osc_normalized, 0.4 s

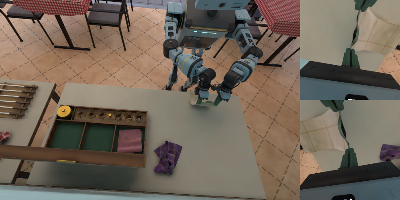R 692 -57 152, 25 7 -96, 97 1 25, 2. L 690 57 152, 25 -7 -96, -97 0 -25, 2. Base. Camera 1213 -401 1022, -50 3 -86, -6 100 6

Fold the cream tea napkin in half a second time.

[0.010, -0.004, -0.009, 0.000, 0.000, 0.000, 1.00, 0.004, -0.001, -0.005, 0.000, 0.000, 0.000, 0.90, 0.000, 0.000, 0.000]
